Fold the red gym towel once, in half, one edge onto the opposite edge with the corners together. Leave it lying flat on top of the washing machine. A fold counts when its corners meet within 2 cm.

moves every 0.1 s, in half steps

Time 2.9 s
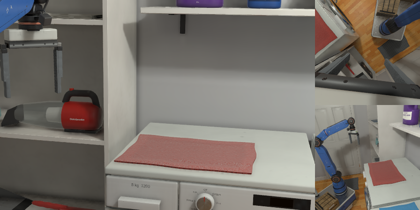C512 R418563568500600500416500446128

R499496498500500500495
R504500498499496498500
R513504501500490494487
R523510503498486490500
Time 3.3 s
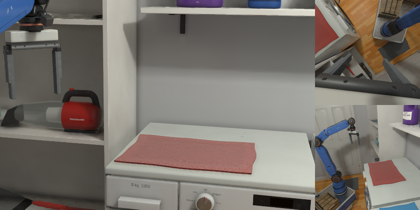C512 R420565569503600500418502442115

R528514505496482486490
R534518508495476483500
R539522510496472480490
R542524513496472480500
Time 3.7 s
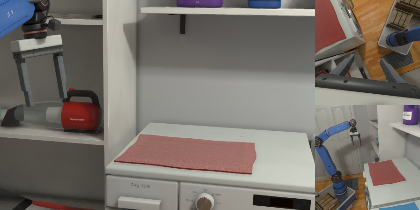C512 R428570571516599498431510428095

R541522511496472480490
R541522511496472480500
R540520512496472480490
R540522513496472480500
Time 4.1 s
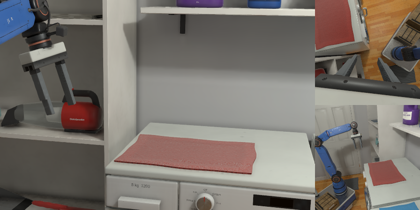C512 R437575575530595499450515415075

R540522513496472480491
R540522513496472480500
R540522512496470480494
R538522512496470480500
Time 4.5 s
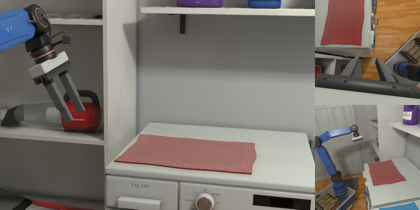C512 R446581578544590504472518406060

R538522514496472480500
R538522514496472480500
R538522514496472480500
R536524513496472480500
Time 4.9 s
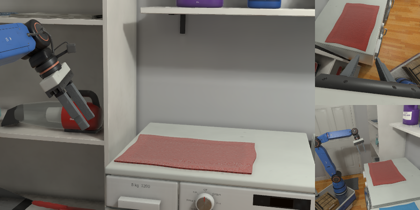C512 R454587582555583511495517401060

R537524515496472480500
R536522513496472480500
R534524514496470480500
R532524515496470480500
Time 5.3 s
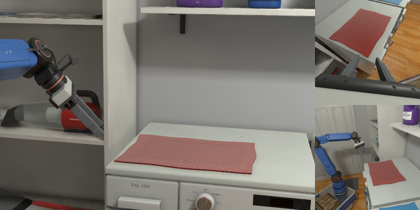C512 R462593586563575521519512403060

R533526517496472480500
R532526515496472480500
R530526514496472480500
R524524512497474482500
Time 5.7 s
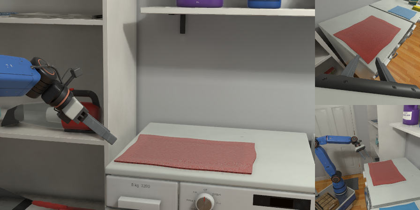C512 R469600589568566533540504409060

R522522510498478486500
R516520508498484490500
R516522506
R512518504
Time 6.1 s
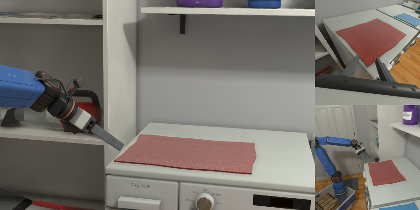C512 R473606592568563538549500413060

hold
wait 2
R499496498
hold
R498492496
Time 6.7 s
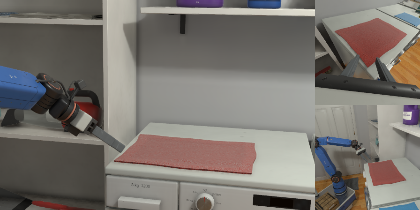C512 R473606592568563538549500413060

hold
hold
hold
R505514496500500500485
R508530494500500500482
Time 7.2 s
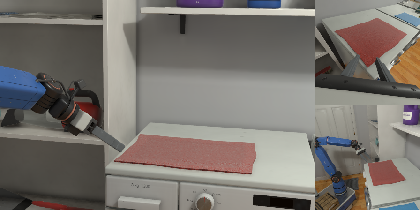C512 R473607591568563538549500413060

R508536494
R507536495
R505528496
R501518497
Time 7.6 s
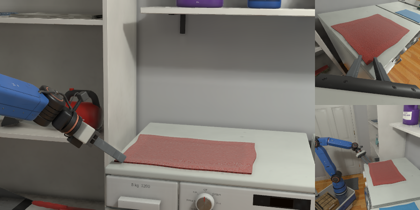C512 R475615591568563538549500413042

R501508497
hold
hold
R501504497
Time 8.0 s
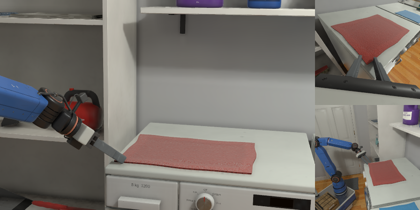C512 R475615591569562538549500413042

R501500497499500503493
hold
hold
hold
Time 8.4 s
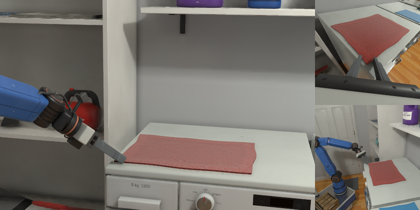C512 R475615591568562538549500413036

R499500498500500500500
R500500500500500500493
hold
R501500497498500501493
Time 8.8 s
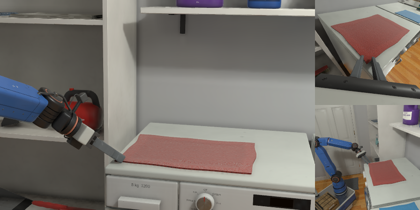C512 R475615591569562538549500413022

hold
R501500497501500502493
hold
R501500497498500501494
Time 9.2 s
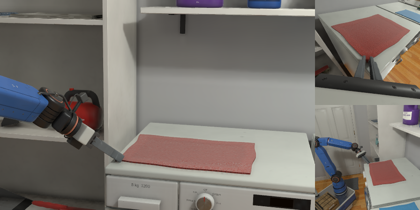C512 R475615591568562538549501413009

hold
R500500500500500500497
hold
R501500497500500500497
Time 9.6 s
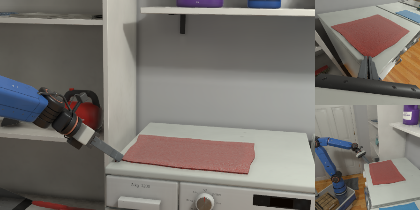C512 R475615591569562538549500413002

hold
hold
R502498499499500503500
R504492500500504506500
R510486502505508511504
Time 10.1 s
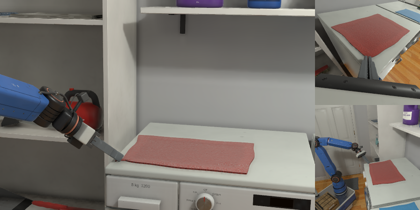C512 R475615591568563538548501412002

R515478505507512517500
R519470505508514520500
R521466504510518524500
R523464503511520526500
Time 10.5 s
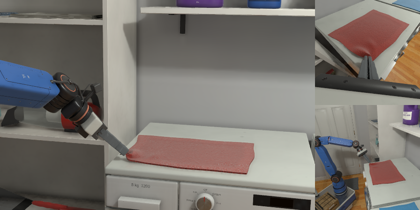C512 R479610592562571535537513408003

R525464507513518525500
R525464507513518525500
R526464506511520526500
R527466508512520528500
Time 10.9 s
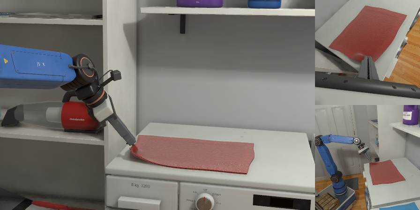C512 R485603595551579533520527406003

R529466507512520528500
R531464507511520526500
R535466507511520526500
R538466508511520526500
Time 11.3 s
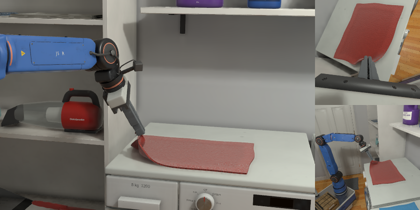C512 R491596597539586533499536407003

R540466507511522526500
R544466507511522526500
R549466508509520527500
R553466508509520527500
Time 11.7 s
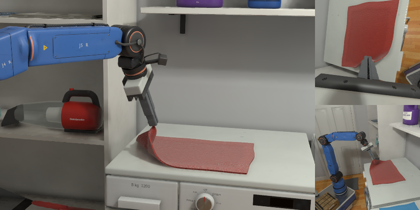C512 R501589599526590534477540411003

R558468508509522527500
R561468507509522527500
R565470505507520527500
R566472503507518527500
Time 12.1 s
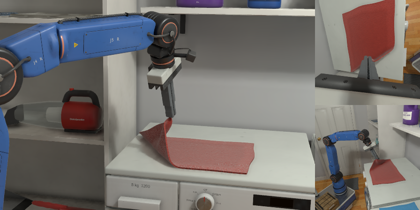C512 R514583601513592536455538419003

R565476499509516527500
R560478494508514525500
R551482492506510519500
R538488493504508516500
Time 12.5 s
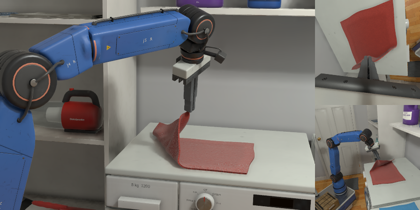C512 R527579601500592540441532426003

R519492494
R507496495502502504500
hold
hold
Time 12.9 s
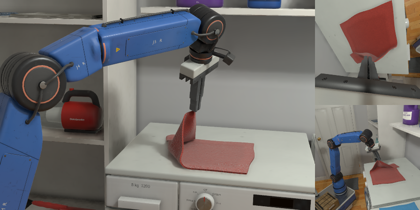C512 R530578601496591542438530428003

hold
hold
R499496498
hold
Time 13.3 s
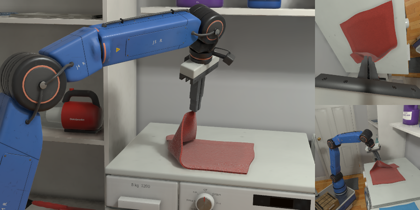C512 R530579601496591541438530428003

hold
hold
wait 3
R514494488503502507500
R532494478506504515500
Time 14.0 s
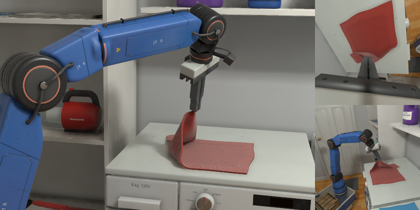C512 R531578600495591542437530428003

R548498469509504522500
R553498467512506528500
R557498461513506531500
R560500457515506531500
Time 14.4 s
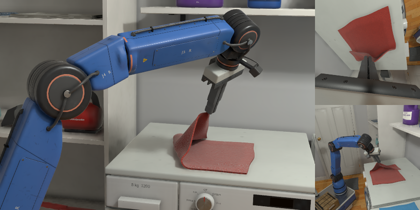C512 R543578594480585549429522433003

R562506452515506531500
R563512448515508531500
R558518447513506527500
R550522449513506521500
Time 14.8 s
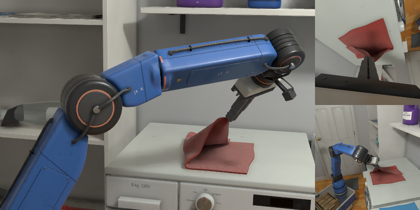C512 R556581584465573559422513439003

R538522456511504515500
R527518465507504512500
R514508481
hold
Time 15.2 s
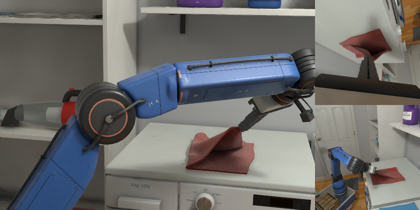C512 R563586577461566564419509442003

R499496498
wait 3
R498496496
hold
R501496497
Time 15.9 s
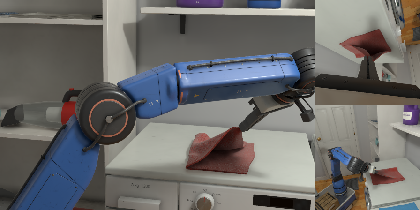C512 R563586577461566564419509442003

R506496498
R511496495
R512496493
R506500493
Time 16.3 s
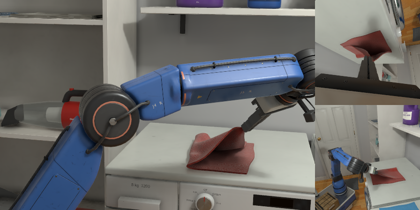C512 R565586576461566564419509442003

R491512493502502504500
R478526490502504506500
R472540486503504507500
R473552483502504510500
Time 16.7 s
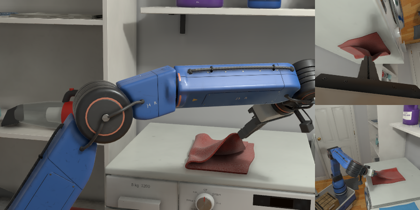C512 R561592575460563566418507443003

R481560480502506510500
R493564479501506508500
R503558481501504508500
R509548485500502506500
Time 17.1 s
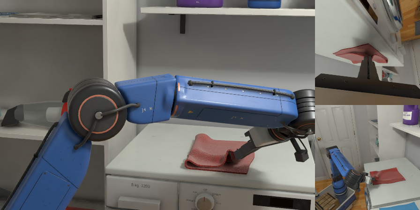C512 R559606571458559569415502447003

R512534488500502504500
R510524492
R504512494501502502500
hold
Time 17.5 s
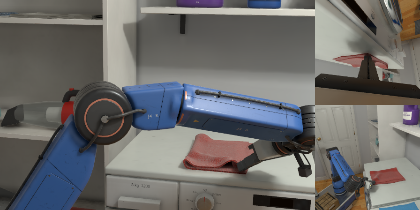C512 R561612569457558569415500448003

R499494498500500500500
hold
R499496498500500500522
hold
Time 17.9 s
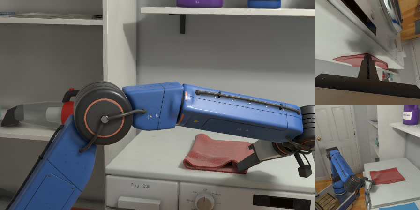C512 R561612569457558569415500448003

hold
hold
R502492495500500500503
R508480484
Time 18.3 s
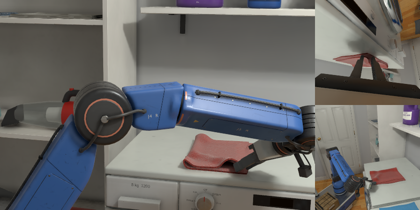C512 R562612569457558569415500448028

R514466472500500500505
R515452470
R514442472500500500504
R509442481
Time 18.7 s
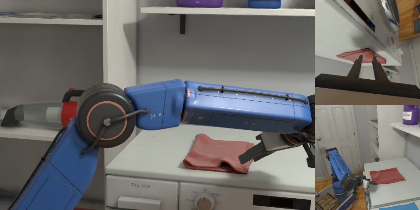C512 R565603564457558569415500448037

R504450490
R500472496
R499490498
hold
hold
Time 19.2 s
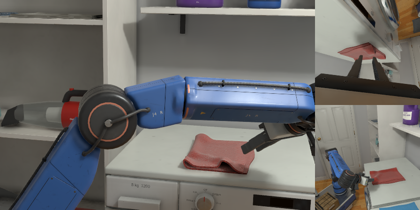C512 R566597563457558569415500448037

R490512506
R482528514
R475540519
R475546519
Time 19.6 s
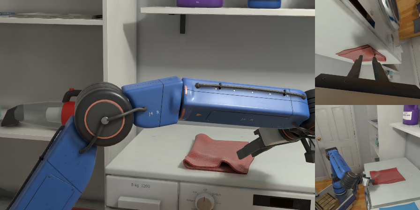C512 R562603565457558569415500448037

R479544517
R486540512
R492532508
R494520502
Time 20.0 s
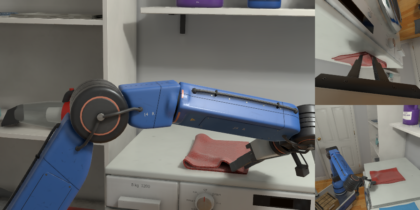C512 R559612569457558569415500448037

R497508499
R499500498500500500497
R499500498500500500509
R499500498500500500490
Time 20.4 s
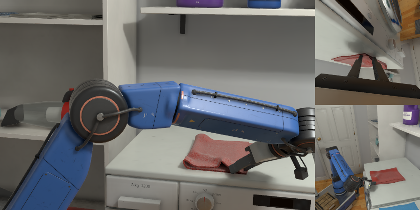C512 R559613569458558570415500448034

hold
hold
hold
R499500498498500501505
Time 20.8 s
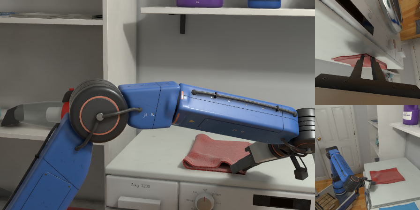C512 R559613569458558570415501448027

hold
hold
hold
hold
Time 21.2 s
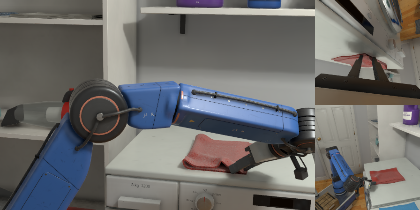C512 R559613569457558570415500448036

hold
R499498498
R499494498498500501493
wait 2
R499496498500500500504
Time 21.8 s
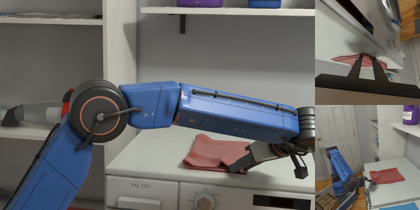C512 R559613569457558569415500448031

R499496498500500500504
R499496498500500500504
hold
hold
hold
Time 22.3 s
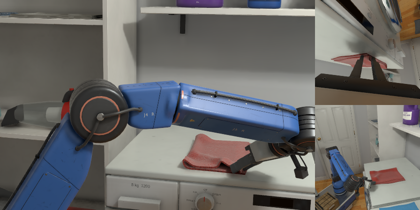C512 R559613569457558569415500448023

hold
R499498498500500500493
hold
R499496498500500500494
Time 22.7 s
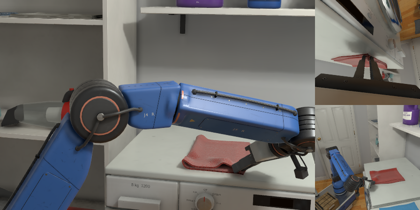C512 R559613569457558569415500448010

hold
R499496498500500500497
hold
R499496498500500500497
